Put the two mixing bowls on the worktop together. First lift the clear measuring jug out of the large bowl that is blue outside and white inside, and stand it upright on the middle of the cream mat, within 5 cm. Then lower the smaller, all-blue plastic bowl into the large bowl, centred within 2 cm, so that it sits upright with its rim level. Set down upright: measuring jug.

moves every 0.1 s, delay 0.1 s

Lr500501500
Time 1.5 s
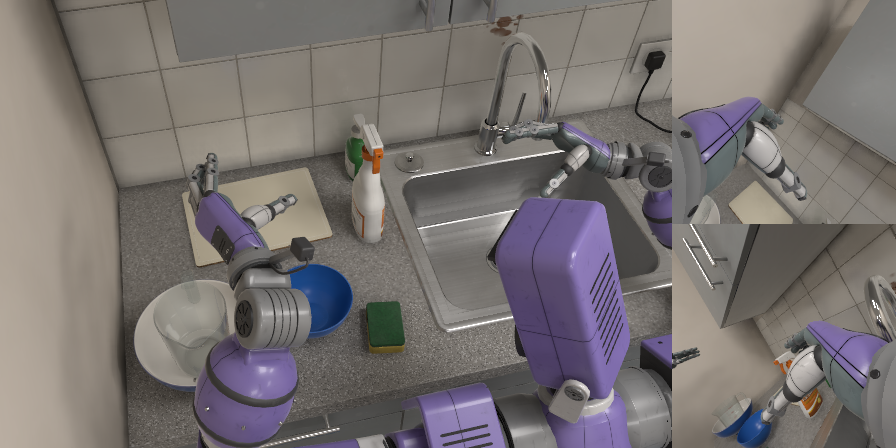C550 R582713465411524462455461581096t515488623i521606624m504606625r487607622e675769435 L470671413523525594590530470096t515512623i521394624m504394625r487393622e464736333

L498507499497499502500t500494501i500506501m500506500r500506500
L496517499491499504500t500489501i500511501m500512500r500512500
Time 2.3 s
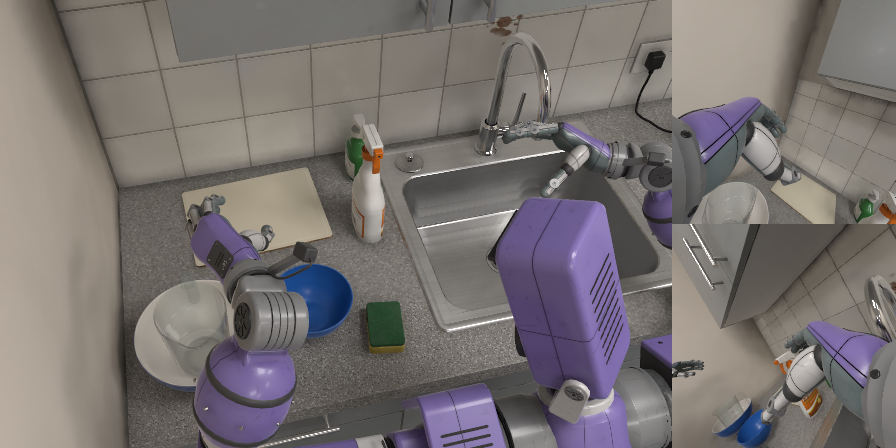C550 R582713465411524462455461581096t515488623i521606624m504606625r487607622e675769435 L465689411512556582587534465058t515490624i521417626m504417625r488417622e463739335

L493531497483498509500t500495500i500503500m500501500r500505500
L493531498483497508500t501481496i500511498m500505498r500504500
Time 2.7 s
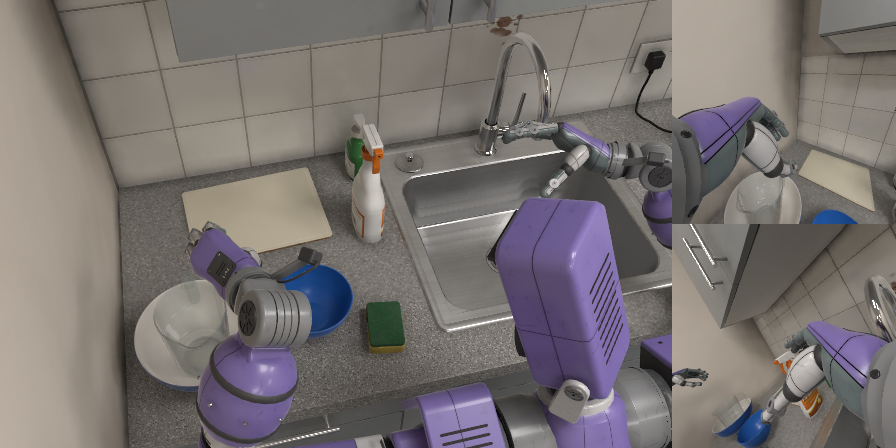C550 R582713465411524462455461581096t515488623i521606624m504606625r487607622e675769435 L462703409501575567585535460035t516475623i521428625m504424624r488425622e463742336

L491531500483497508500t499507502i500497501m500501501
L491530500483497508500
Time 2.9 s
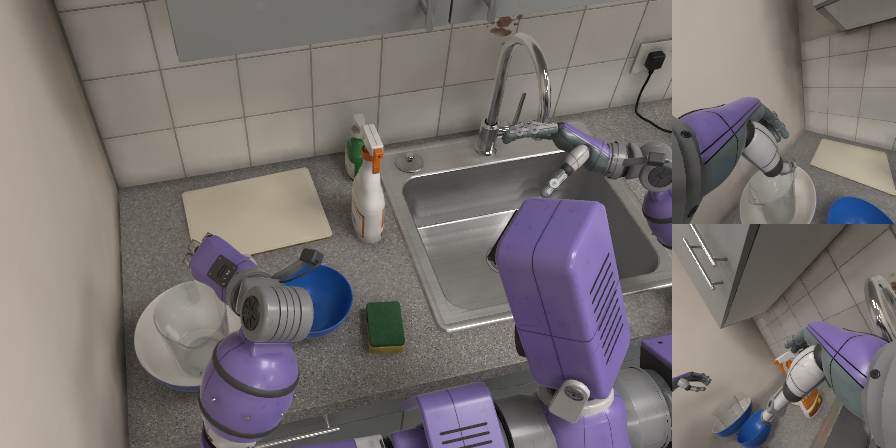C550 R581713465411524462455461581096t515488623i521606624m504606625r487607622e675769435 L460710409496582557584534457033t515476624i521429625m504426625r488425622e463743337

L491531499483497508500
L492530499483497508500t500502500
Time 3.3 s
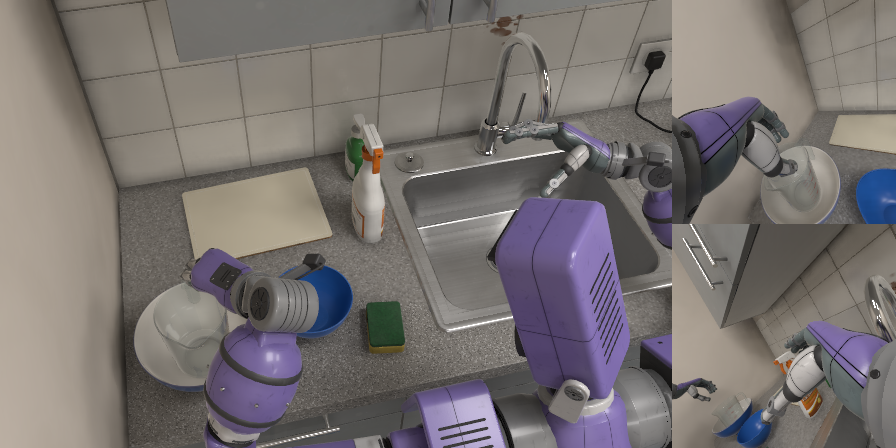C550 R581713465411524462455461581096t515488623i521606624m504606625r487607622e675769435 L456723407483592535581533452039t515480625i521426626m504426625r488425622e462746338

L494525499488498506500
L494522501489498505500
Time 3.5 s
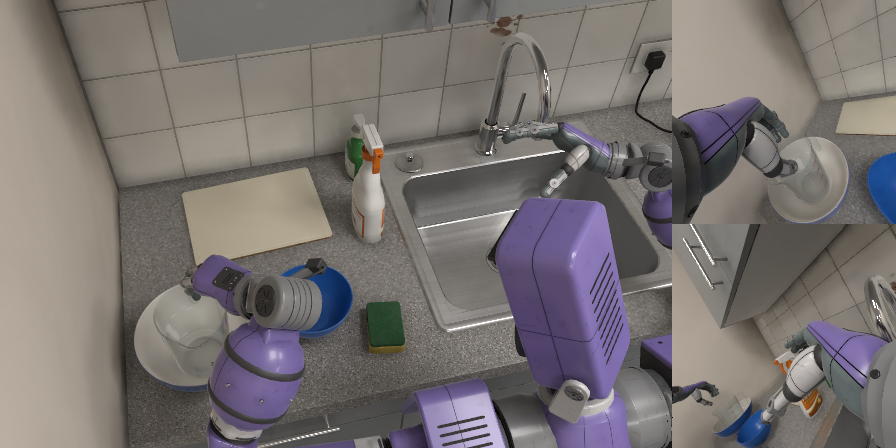C550 R582713465411524462455461581096t515488623i521606624m504606625r487607622e675769435 L454729407478594525580532450039t515480624i521426626m504426625r488425622e462748339

L496515501492499504500
L498507501
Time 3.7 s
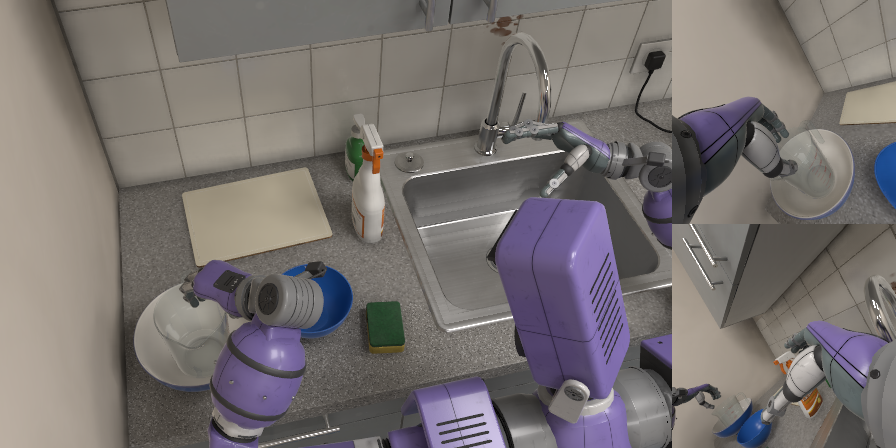C550 R581713465411524462455461581096t515488623i521606624m504606625r487607622e675769435 L453733407475595518580531449039t515481624i521426626m504426625r488425622e462750339

hold
hold
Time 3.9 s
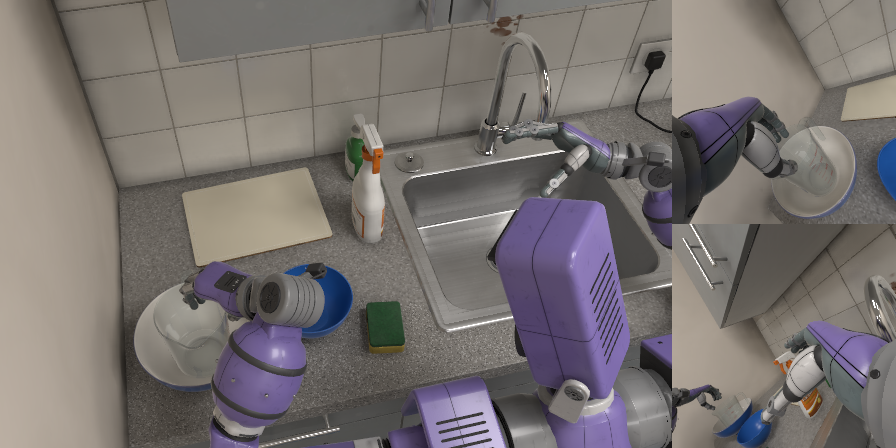C550 R582713465411524462455461581096t515488623i521606624m504606625r487607622e675769435 L453734407474595517580531448039t515481624i521426626m504426625r488425622e462750339

L500502500
L499514500e501515499
L499527500e503527500
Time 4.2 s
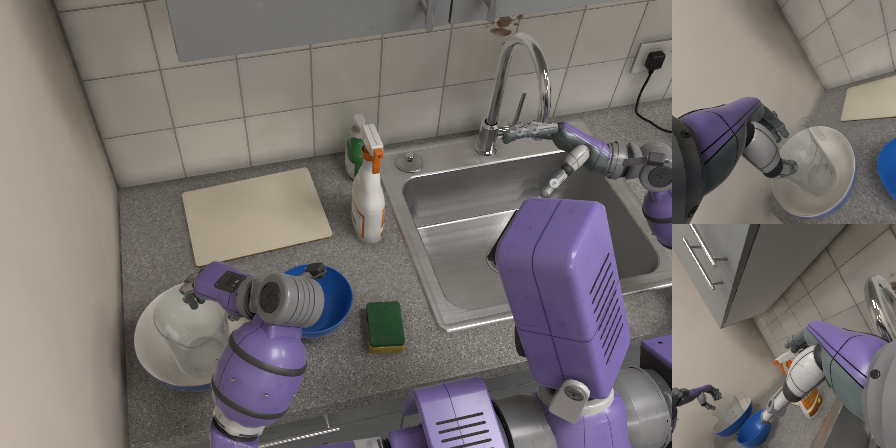C550 R582713465411524462455461581096t515488623i521606624m504606625r487607622e675769435 L453734407474595517580531448039t515481624i521426626m504426625r488425622e462751339

L499533499e505533499
L499531499e506531497
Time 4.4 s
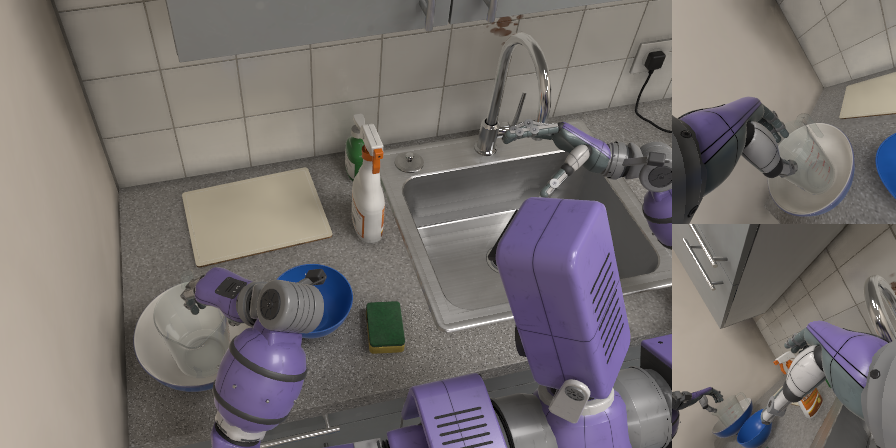C550 R582713465411524462455461581096t515488623i521606624m504606625r487607622e675769435 L452740407474595517580531448039t515481624i521426626m504426625r488425622e463756339

L500526500e506522494
L500519500e505513493
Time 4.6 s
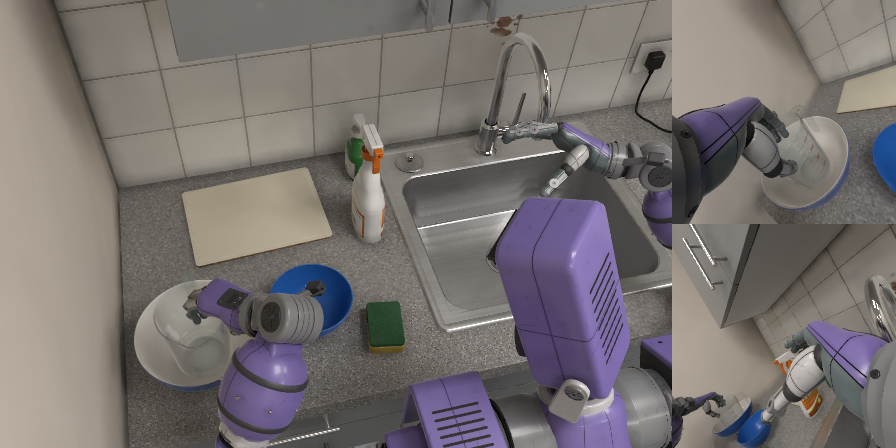C550 R581713465411524462455461581096t515488623i521606624m504606625r487607622e675769435 L452746407474595517580531448039t515481624i521426626m504426625r488425622e464763339

L500509500e502505494
L500503500
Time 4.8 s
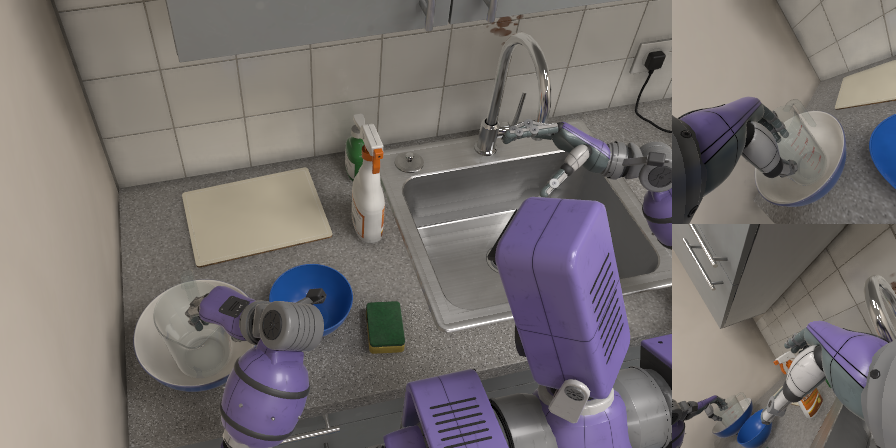C550 R582713465411524462455461581096t515488623i521606624m504606625r487607622e675769435 L452750407474595517580531448039t515481624i521426626m504426625r488425622e465766337

hold
hold
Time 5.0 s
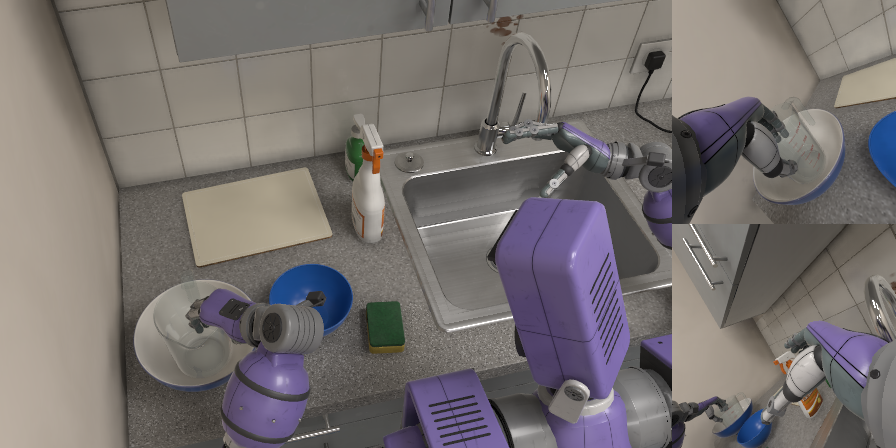C550 R582713465411524462455461581096t515488623i521606624m504606625r487607622e675769435 L452751407474595517580531448039t515481624i521426626m504426625r488425622e465767336

Lt500497500i500504500m500503500r500503500
Lt500495500i500506500m500505500r500505500
Lt500495500m500505500r500505500
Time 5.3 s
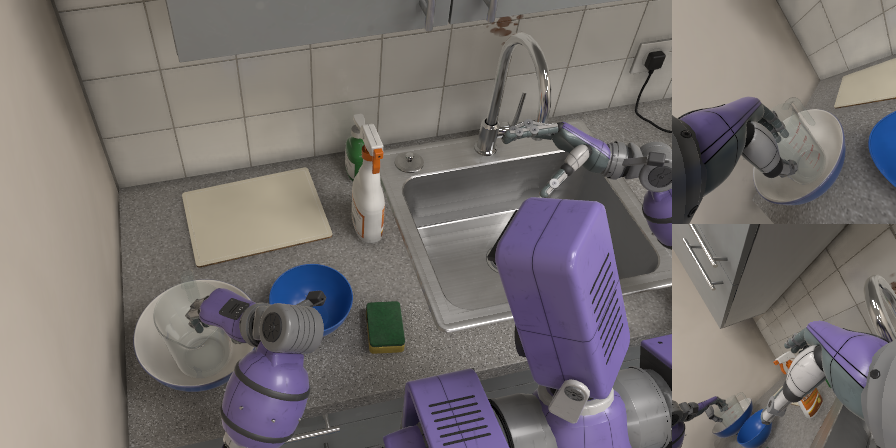C550 R582713465411524462455461581096t515488623i521606624m504606625r487607622e675769435 L452751407474595517580531448038t515480624i521427626m504426625r488425622e465766336

Lt500495500i500506500m500505500r500505500
Lt500496500i500506500m500505500r500505500
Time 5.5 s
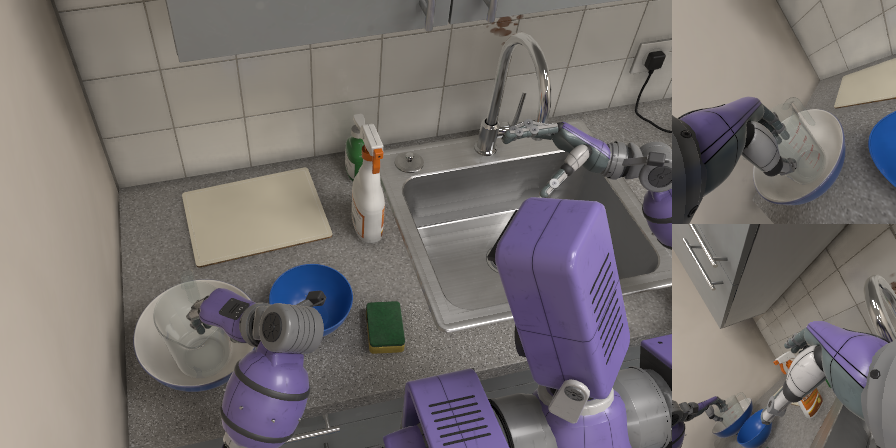C550 R582713465411524462455461581096t515488623i521606624m504606625r487607622e675769435 L452751407474595517580531448031t515476624i521431626m504430625r488429622e465766336

Lt500496500i500506500m500505500r500505500
Lt500496500i500506500m500505500r500505500
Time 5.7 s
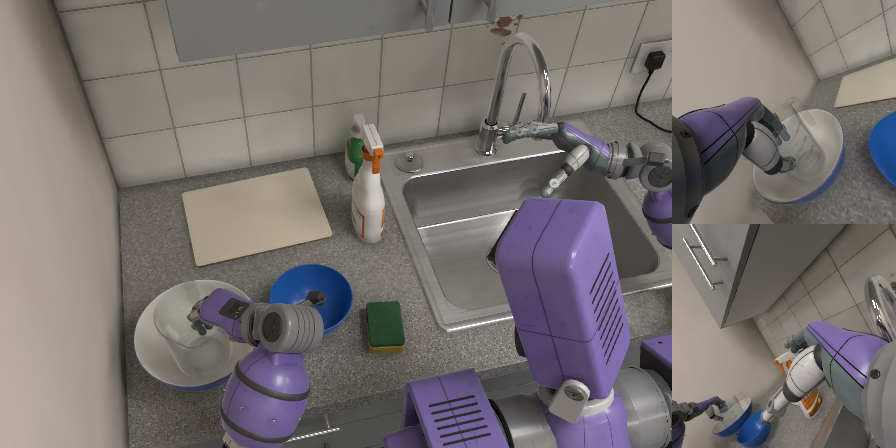C550 R582713465411524462455461581096t515488623i521606624m504606625r487607622e675769435 L452751407474595517580531448025t515474624i521435626m504433625r488432622e465766336

Lt500495500i500506500m500505500r500505500
Lt500495500i500506500m500505500r500505500
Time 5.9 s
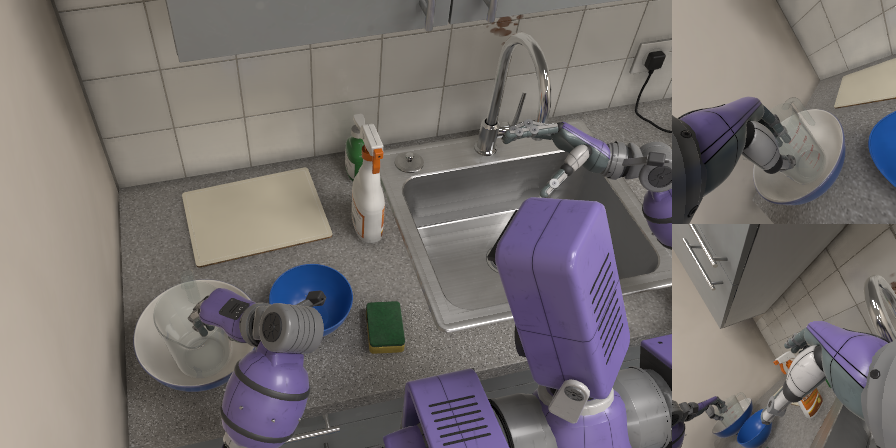C550 R582713465411524462455461581096t515488623i521606624m504606625r487607622e675769435 L452751407474595517580531448020t515472624i521438626m504436625r488435622e465766336

Lt500495500i500506500m500505500r500505500
Lt500495500i500506500m500505500r500505500
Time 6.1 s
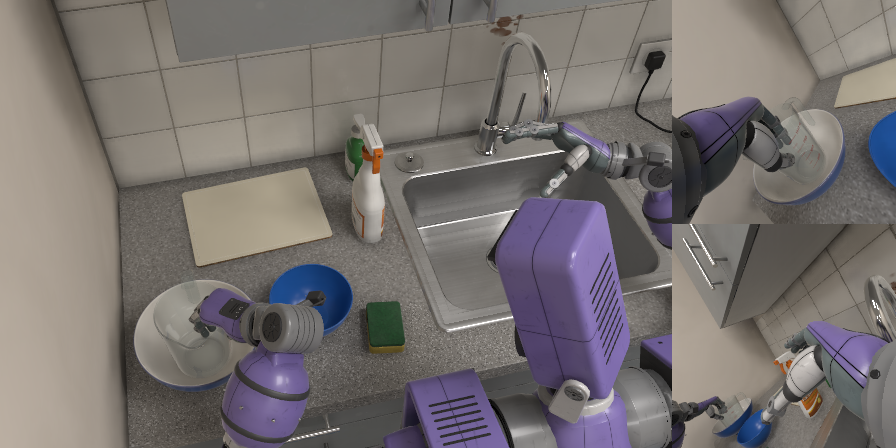C550 R582713465411524462455461581096t515488623i521606624m504606625r487607622e675769435 L452751407474595517580531448013t515469625i521442626m504439625r488438622e465766336

Lt500495500i500506500m500505500r500505500
Lt500495500m500505500r500505500
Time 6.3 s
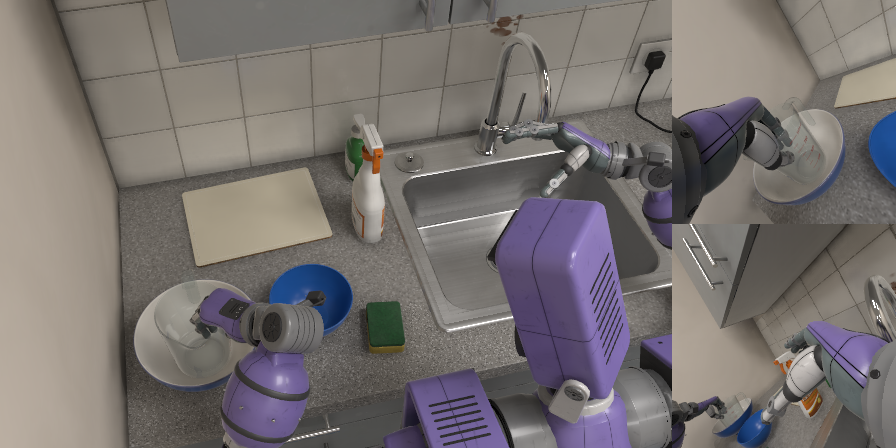C550 R582713465411524462455461581096t515488623i521606624m504606625r487607622e675769435 L452751407474595517580531448007t515466625i521445626m504442625r488441622e465766336

Lt500499500m500505500r500505500
Lt501492497i499508497m500502499r500508500
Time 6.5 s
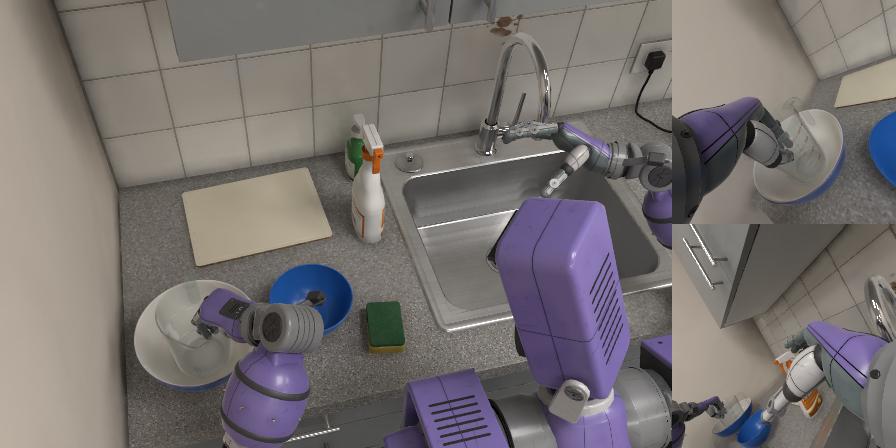C550 R582713465411524462455461581096t515488623i521606624m504606625r487607622e675769435 L452751407474595517580531448004t515465625i521447626m504444625r488444622e465766336

Lt502476490i498517493m500505497r500507500
Lt505462479i498524488m501508494
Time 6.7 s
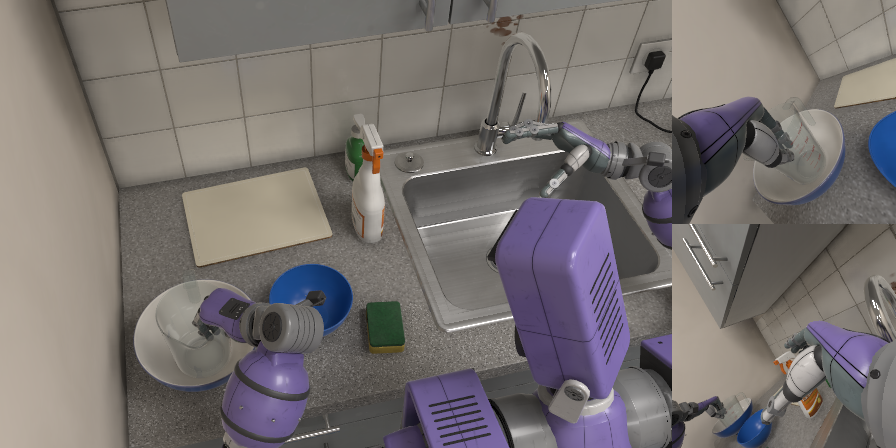C550 R582713465411524462455461581096t515488623i521606624m504606625r487607622e675769435 L452751407474595517580531448002t515465625i521448626m504448625r487448622e465766336

Lt506459476i499526486m501509494r501508496
L500500500t505466483i501523489m500505497
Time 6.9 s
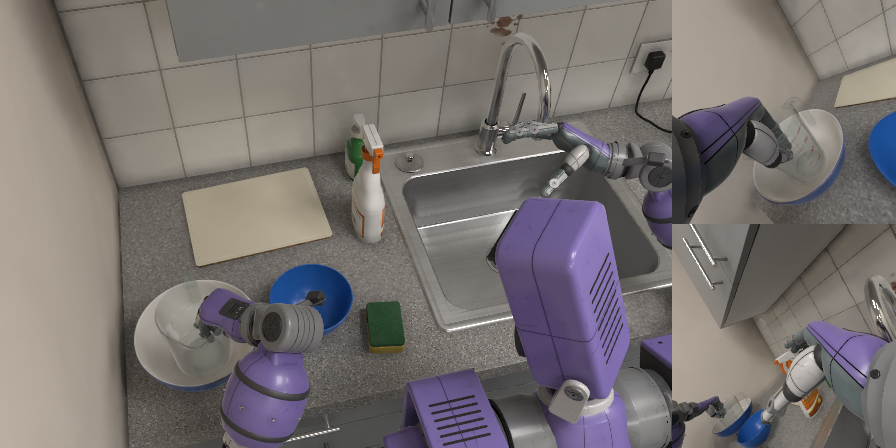C550 R582713465411524462455461581096t515488623i521606624m504606625r487607622e675769435 L452751407474595517580531448000t515462624i518449626m504450623r487450623e465766336

Lt503472487i500520491m500503499r502508496
Lr502506497
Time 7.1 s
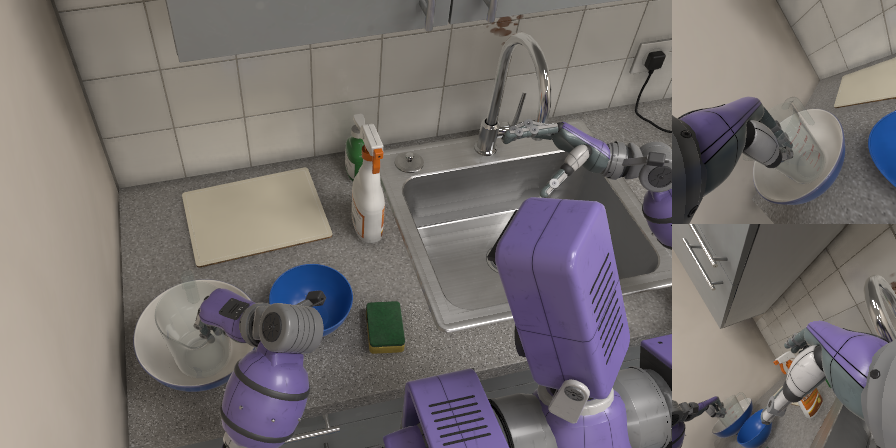C550 R582713465411524462455461581096t515488623i521606624m504606625r487607622e675769435 L452751407474595517580531448000t516461624i520449626m505451623r487451622e465766336

hold
hold
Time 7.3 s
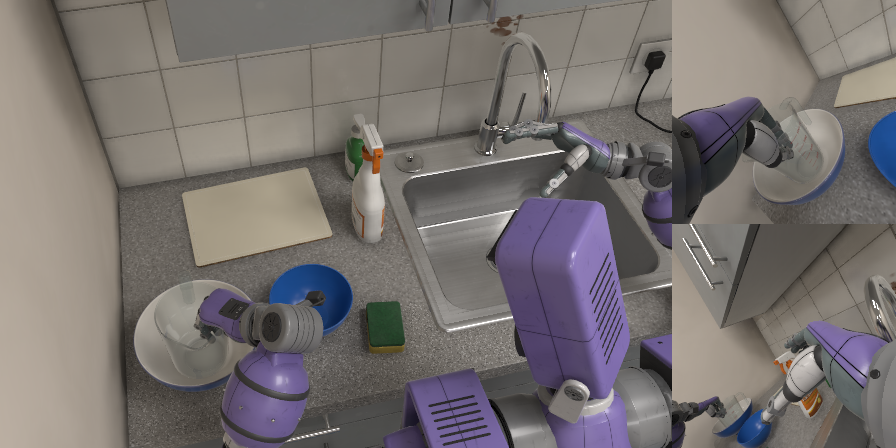C550 R581713465411524462455461581096t515488623i521606624m504606625r487607622e675769435 L452751407474595517580531448000t516462624i520448626m505451623r487452622e465767336

L501491499
L501481499e496477498
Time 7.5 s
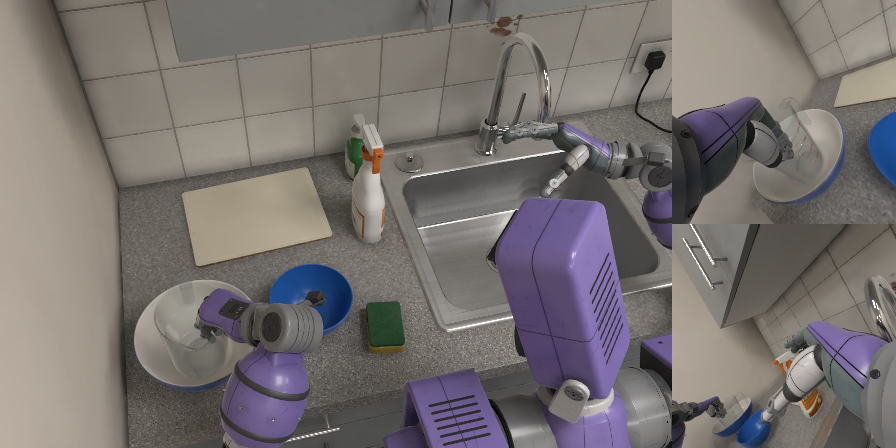C550 R582713465411524462455461581096t515488623i521606624m504606625r487607622e675769435 L452751407474595517580531448000t516462624i520448626m505451623r487452622e465767336

L501471499
L501466501t502470485i499522489m500503498
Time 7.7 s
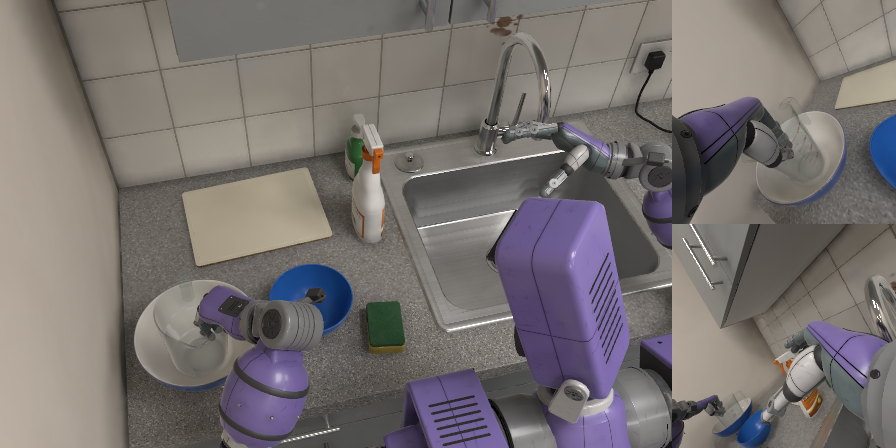C550 R581713465411524462455461581096t515488623i521606624m504606625r487607622e675769435 L452748406474595517580531448000t516462624i520448626m505451623r487452622e464763336

L501463505t502466482i499524488m500505497
L502463509t503463479i498526486m500506497r501506497
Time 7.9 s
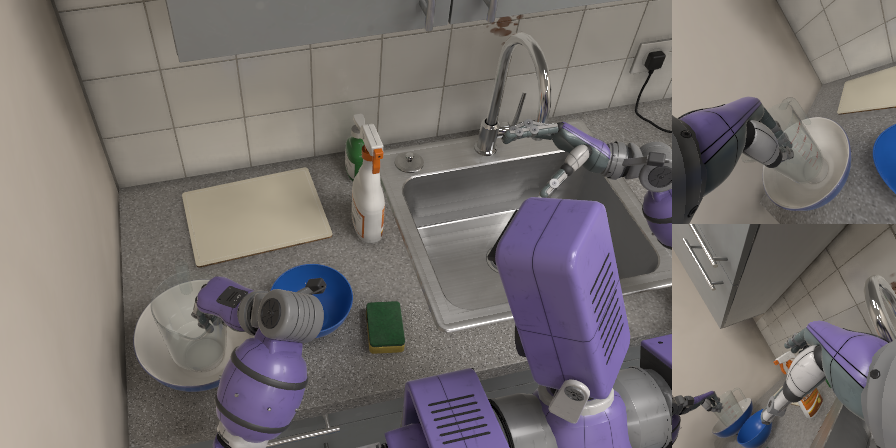C550 R582713465411524462455461581096t515488623i521606624m504606625r487607622e675769435 L452741407474595517580531448000t516462624i520448626m505451623r487452622e463755336

L502466512t503461478i497526486m500506497
L501471513
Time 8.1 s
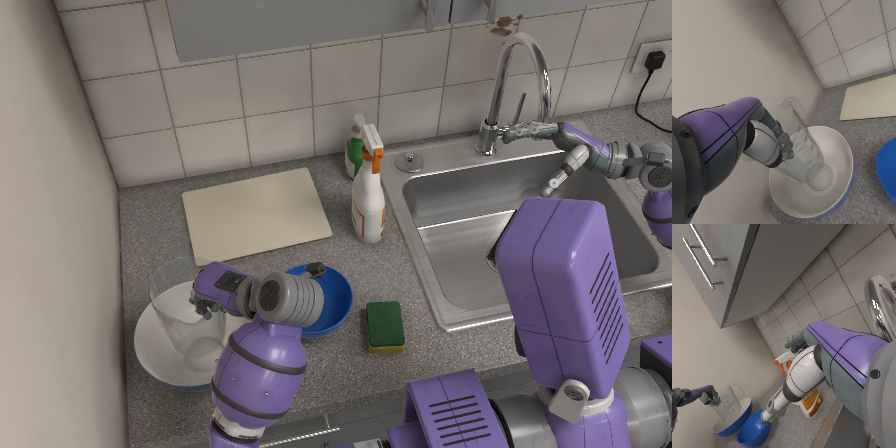C550 R581713465411524462455461581096t515488623i521606624m504606625r487607622e675769435 L453734408474595516580530448000t516462624i521449626m505451623r487451622e462746337

L500482509m500505497r502507496
hold
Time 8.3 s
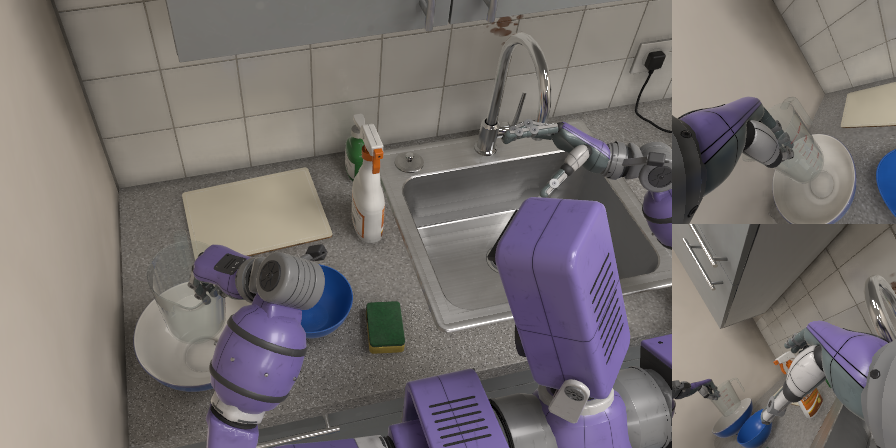C550 R582713465411524462455461581096t515488623i521606624m504606625r487607622e675769435 L453727411474595516580530448000t516462624i521449626m505451623r487451622e463738338

hold
hold
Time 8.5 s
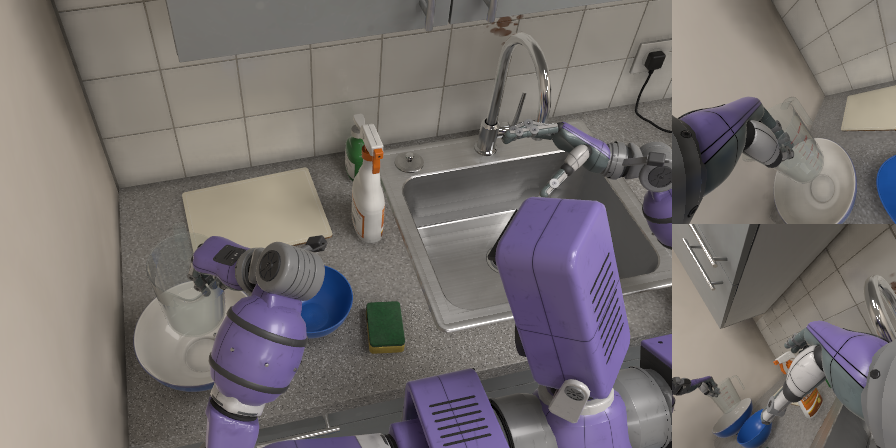C550 R582713465411524462455461581096t515488623i521606624m504606625r487607622e675769435 L453726412474595516580530448000t517462624i521449626m505451623r487451622e463736338

L503501518501503500500
L507503538500507500500
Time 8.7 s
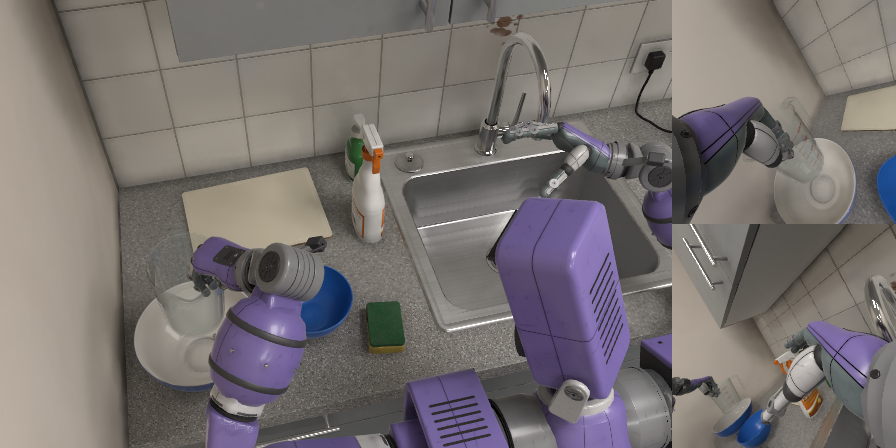C550 R581713465411524462455461581096t515488623i521606624m504606625r487607622e675769435 L453726412474595516580531448000t517462624i521449626m505451623r488451622e463736338

L511503552500510500500
L513503557500511500500
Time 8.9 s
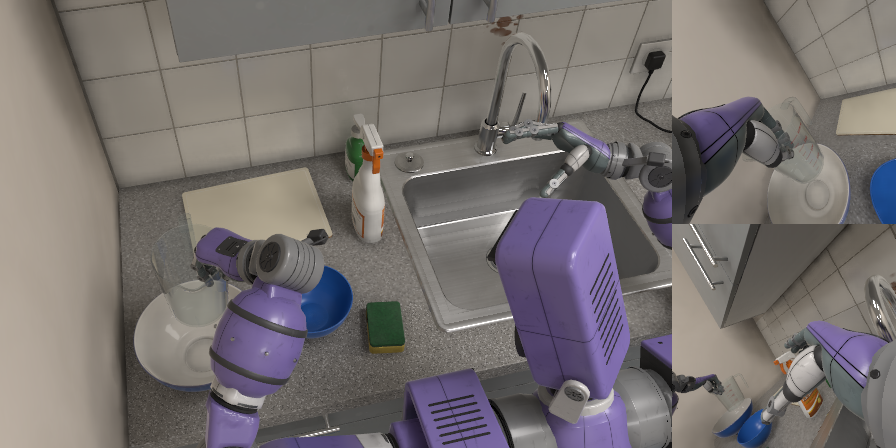C550 R581713465411524462455461581096t515488623i521606624m504606625r487607622e675769435 L454726419475595518578530445000t517462624i521449626m505452623r488452621e464732340

L512502558500511500500
L510500557501511500500
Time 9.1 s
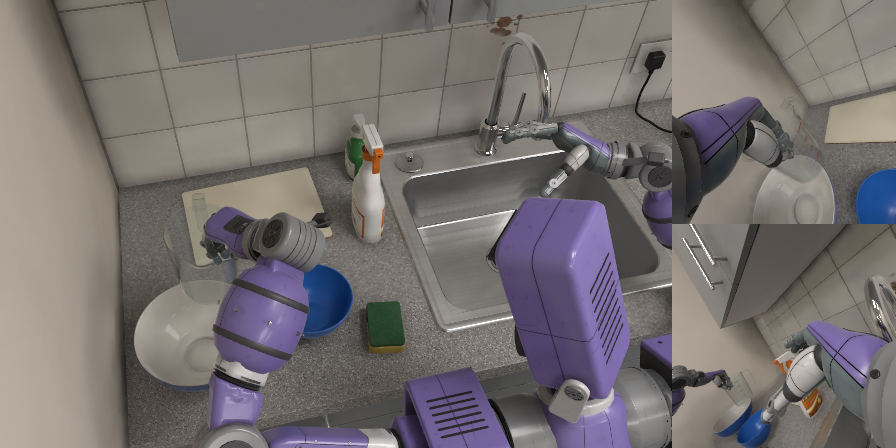C550 R581713465411524462455461581096t515488623i521606624m504606625r487607622e675769435 L457727431477595519573530439000t517462624i521449626m505452623r488452621e465724343

L509500554501512500500
L510500554501512500500e510480532
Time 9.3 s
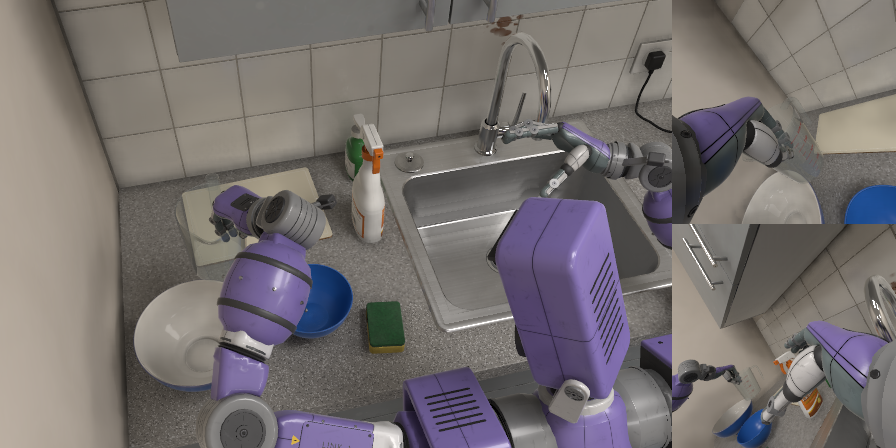C550 R581713465411524462455461581096t515488623i521606624m504606625r487607622e675769435 L459727443479596520568529433000t517462624i521449626m505452623r488452621e467717348

L511502555501512500500t501461478e511484536
L511504557501511500500e513486539
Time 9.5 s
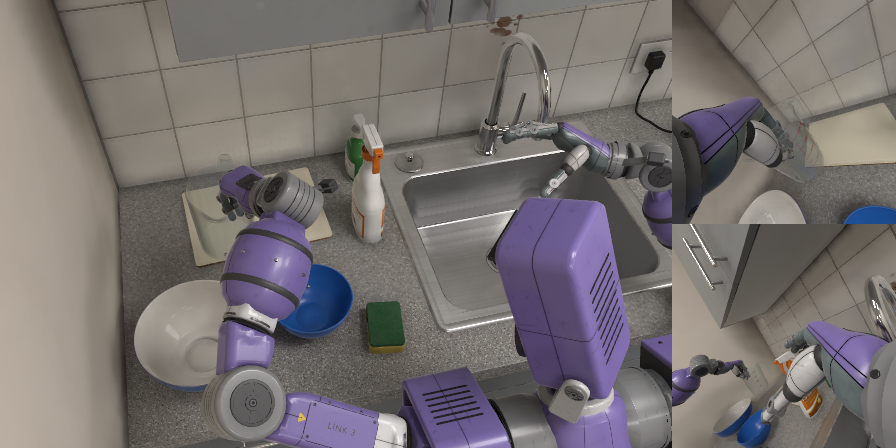C550 R581713465411524462455461581096t515488623i521606624m504606625r487607622e675769435 L461727454481596521562529427000t517462624i521449626m505452623r488452621e470712355

L509506557501511500500e514490540
L507510554501511500500e513497540
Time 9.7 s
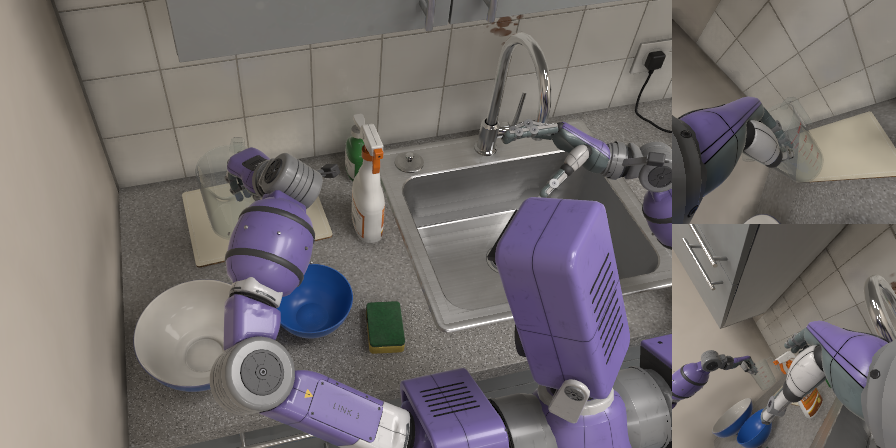C550 R581713465411524462455461581096t515488623i521606624m504606625r487607622e675769435 L463728466483596522557528423000t517462624i521449626m505452623r488451622e472709364

L505522546501509500500
L504533537501507501500
